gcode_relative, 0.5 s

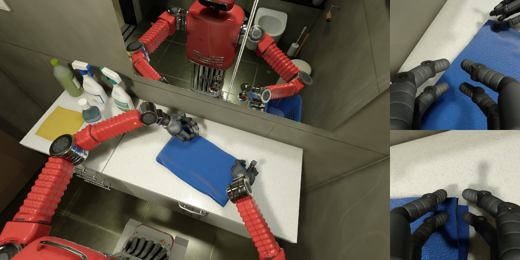R 630 -372 48, 69 -15 -71, -26 -96 -5, 19, tips 18 -18 147, 18 18 146, -18 18 147, -18 -17 147. L 685 -99 116, 24 -75 -61, -95 -31 0, 14, tips 18 15 146, 18 -15 147, -18 -16 147, -18 15 147. Camera 257 -206 922, 48 11 -87, 32 -95 5

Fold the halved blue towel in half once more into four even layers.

T1 G91 G1 X-4.2 Y-2.3 Z1.6 A1.6 B-0.6 C0.0 S28.4
T1 M100 (thumb) 0.0 -0.7 0.0
T1 M100 (index) 0.0 0.4 0.0
T1 M100 (middle) 0.0 0.7 0.0
T1 M100 (ring) 0.0 -1.0 0.0
T2 G91 G1 X0.0 Y0.0 Z0.0 A0.0 B0.0 C0.0 S13.9
